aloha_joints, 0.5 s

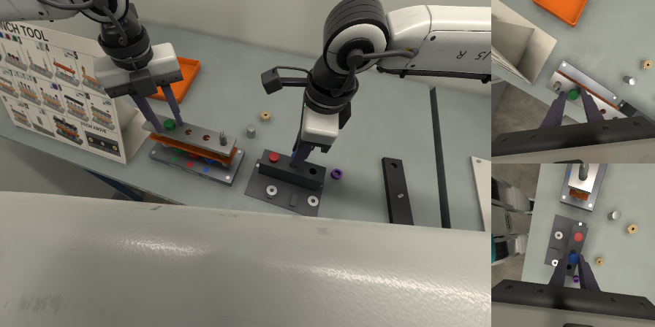R joints 93 32 -95 116 -89 86 1, 373 -92 118, 0 1 -100, 99 -13 0, 24. L joints 104 49 -105 112 -83 83 -93, 424 214 134, 0 0 -100, 45 -90 0, 39. Torso joints 409. Base. Head 5 62. Camera 134 6 508, 47 4 -88, 9 -100 0
[1.809, 0.863, -1.831, 1.949, -1.454, 1.443, -1.621, 0.30, 1.631, 0.562, -1.657, 2.032, -1.546, 1.494, 0.025, 0.19, 0.409, 0.000, 0.000, 0.000, 0.087, 1.083]

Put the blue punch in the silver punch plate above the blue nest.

[1.855, 0.874, -1.794, 1.943, -1.403, 1.502, -1.638, 0.30, 1.704, 0.397, -1.582, 1.810, -1.442, 1.582, -0.031, 0.11, 0.409, 0.000, 0.000, 0.000, 0.087, 1.083]
